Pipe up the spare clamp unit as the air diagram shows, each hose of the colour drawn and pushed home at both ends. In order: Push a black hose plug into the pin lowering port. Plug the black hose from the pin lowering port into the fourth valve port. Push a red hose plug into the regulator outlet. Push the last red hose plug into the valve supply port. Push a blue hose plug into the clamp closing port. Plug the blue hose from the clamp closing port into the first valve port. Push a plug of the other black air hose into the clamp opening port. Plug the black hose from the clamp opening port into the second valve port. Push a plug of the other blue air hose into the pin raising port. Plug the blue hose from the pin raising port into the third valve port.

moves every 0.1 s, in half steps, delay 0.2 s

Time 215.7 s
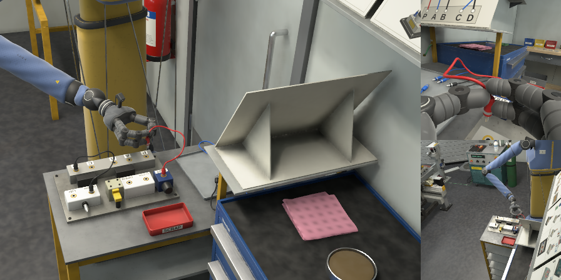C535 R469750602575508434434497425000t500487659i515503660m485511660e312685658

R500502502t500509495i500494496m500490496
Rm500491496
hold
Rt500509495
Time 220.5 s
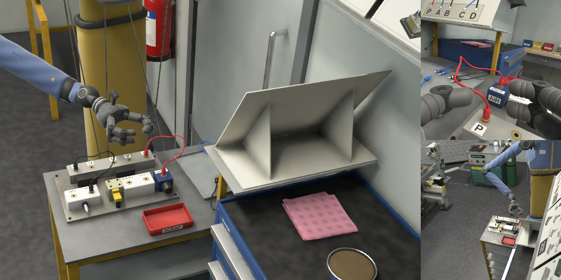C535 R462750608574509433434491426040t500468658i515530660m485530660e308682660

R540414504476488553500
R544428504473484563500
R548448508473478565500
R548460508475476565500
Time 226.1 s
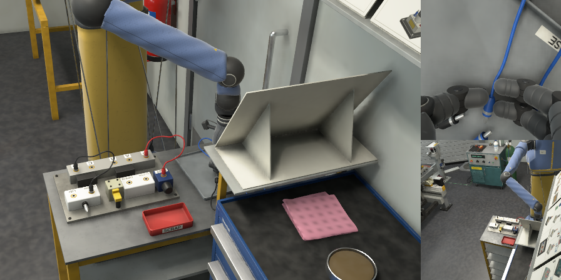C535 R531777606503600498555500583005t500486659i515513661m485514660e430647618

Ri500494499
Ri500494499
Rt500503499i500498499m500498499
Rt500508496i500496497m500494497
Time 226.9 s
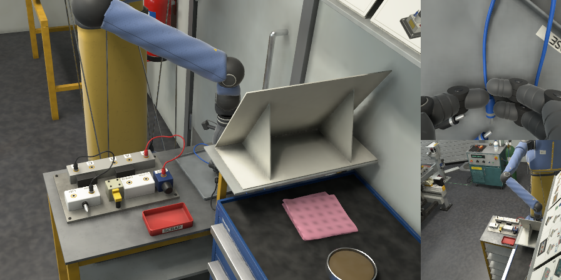C535 R531777606503600498555500583000t500487658i515504659m485514659e429647618

Rt500509495m500492497
Ri500494497
Rm500492497
Rt500510494i500494496
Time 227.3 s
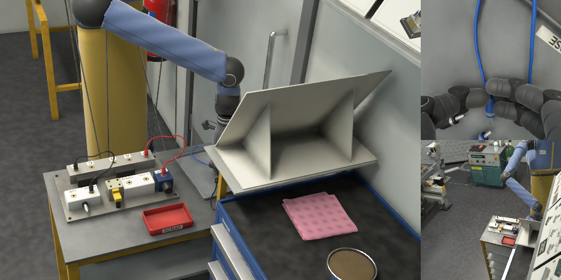C535 R531777606503600498555500583000t500487658i515503659m485514659e429647618

Rm500491496
R500494502i500493496
R500482502
R500468502t500511494
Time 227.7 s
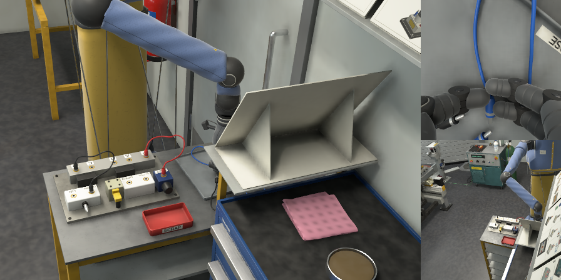C535 R531777606503600498555500583000t500487658i515503659m485513659e429647618

R500458504m500490496
R500458504t500512493i500492495
R500472502
hold
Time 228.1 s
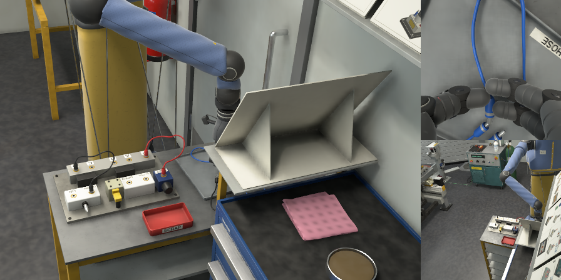C535 R530771606503600497555500583000t500488659i515503660m485513659e428644617

Rt500512492m500489495
Ri500491495
hold
R500496504
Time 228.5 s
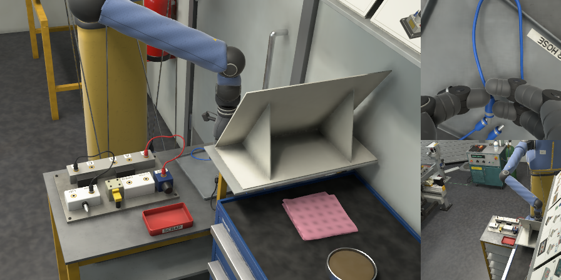C535 R530769606503600498555500583000t500488659i515502659m485513659e428643617

hold
hold
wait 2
R488510509509510512500
R477522513515520521500e561504517
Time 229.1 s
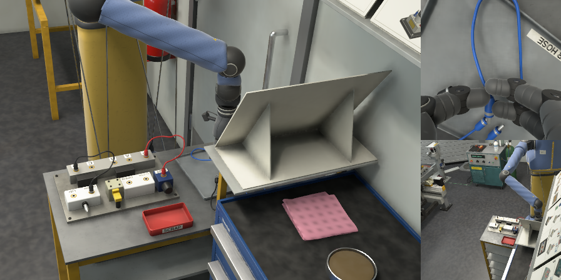C535 R530769606503600498555500583000t500487659i515502660m485512660e428643617

R483530513513516517500e559498517
R492524504t500513492i500492495e534500511
R494516504t500507494i500498497m500494497
Rt500497498i500510499m500503499
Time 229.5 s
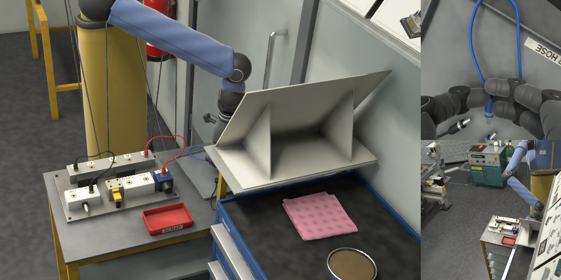C535 R527773607494600505563500578000t500487659i515502660m485512660e435643619

Rt500491499i500518500m500508500
Rt500489500i500519501m500509501
hold
Rt500497501i500505501
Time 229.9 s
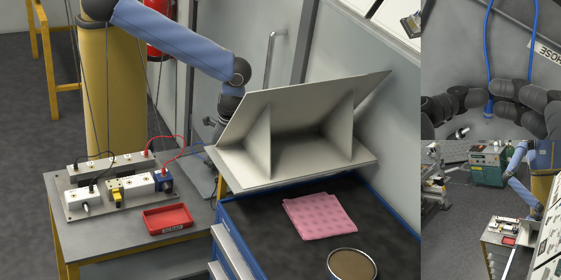C535 R526775608493600506563500577005t500484658i515510659m485515659e436643619

Rm500501500
hold
hold
R500498502498498498500
R502500500487488487500
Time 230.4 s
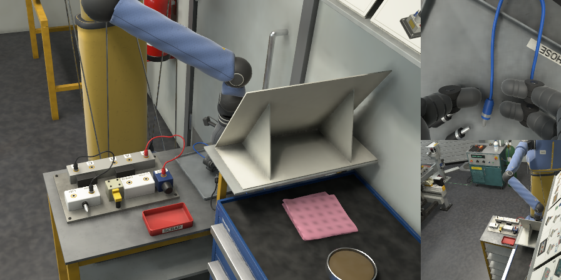C535 R527775608493600506563500577022t500477659i515522660m485522660e436643619

R502504498479482475500
R498502498485486479500
R498502502494494490500t500505499i500496500m500496500
Rt500506499i500495500m500495500
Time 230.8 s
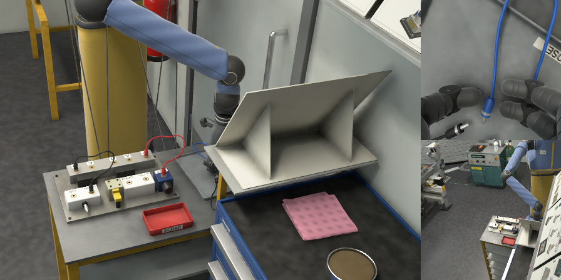C535 R527776607501600498558501582022t500477659i515522660m485522660e429643617

Ri500495500m500495500
Rt500503500i500495500m500495500
Rt500502500i500495500m500495500
Rt500503500i500495500m500495500
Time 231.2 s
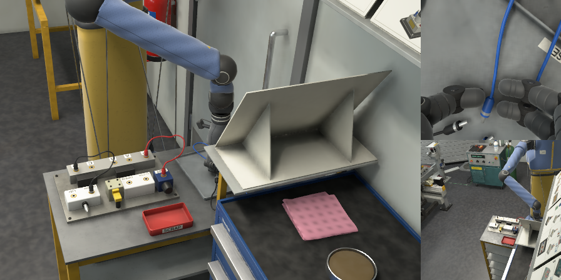C535 R528777607505600495555501583013t500482658i515518660m485517660e426643616

R498498502t500503500i500495500m500495500
Rt500504500i500495500m500498500
Rt500499500i500495500m500501500
Ri500495500
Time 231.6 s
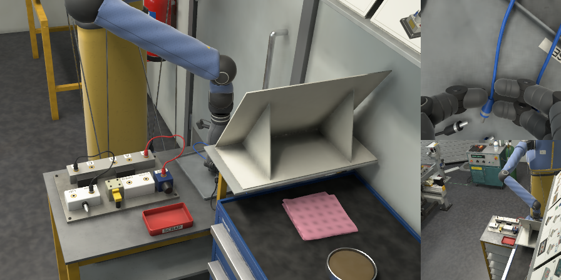C535 R527777607506600495555501583006t500485659i515513660m485513660e425643616

Ri500495500
Ri500495500
Ri500495500
Rt500505498i500498498m500496498
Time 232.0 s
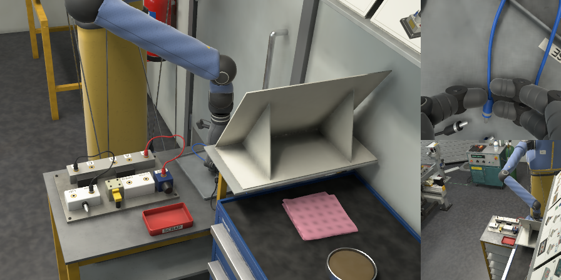C535 R527777607506600495555501583003t500484659i515508660m485513660e425643616

Rt500510495i500495496m500492496
Rt500507497i500497498m500494498
hold
Rt500504498i500499500m500496499
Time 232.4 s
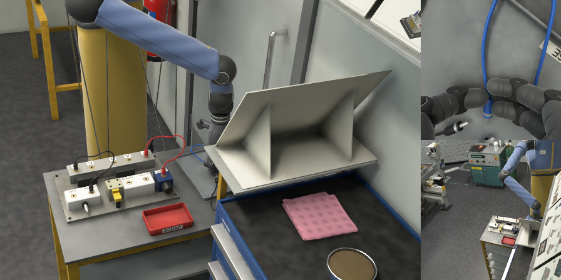C535 R527777607506600495555501583000t500486658i515504659m485512660e425643616

Rt500503499m500497499
Rt500504498
Rm500496499
hold
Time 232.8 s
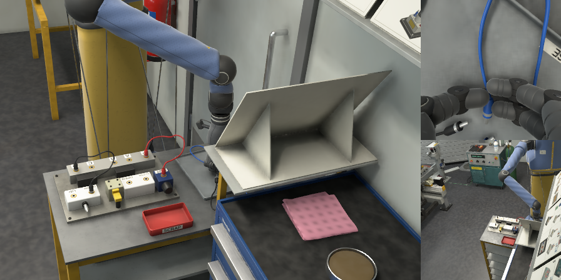C535 R527777607506600495555501583000t500486658i515504659m485512660e425643616

Rt500505497i500498498m500495498
hold
R500496502
R500482502
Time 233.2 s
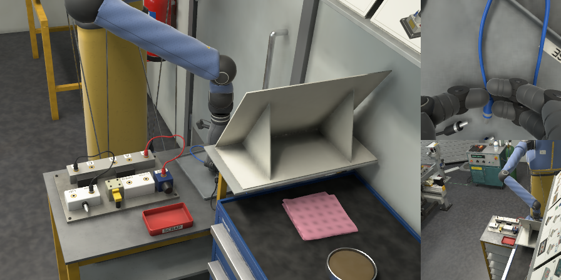C535 R527777607506600495555501583000t500486659i515504659m485512660e425643616

R500468504
R500458504
R500458504
R500472502
